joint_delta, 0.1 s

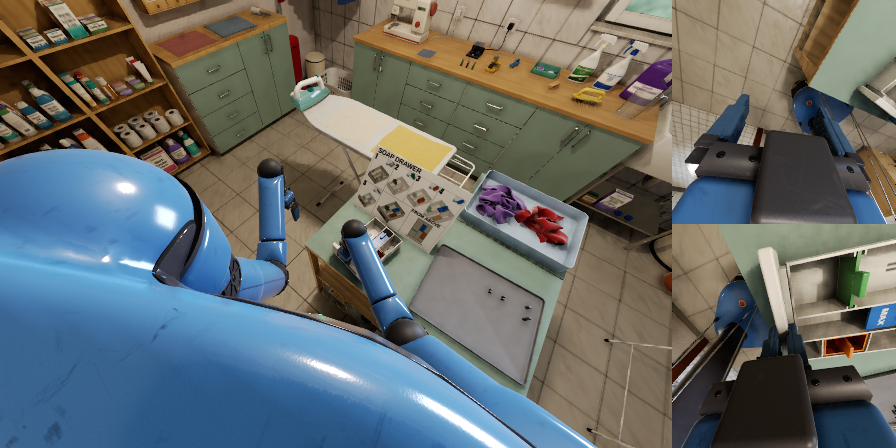R joints -46 21 71 0 -92 -22, 412 134 85, -1 0 -100, 93 -37 -1, 14. L joints 31 12 102 0 -114 -31, 440 429 182, 0 0 -100, 0 -100 0, 94. Torso joints 815. Base. Camera 91 31 905, 46 23 -86, 45 -89 0

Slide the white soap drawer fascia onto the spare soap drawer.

R501499489500512499486 B500500500
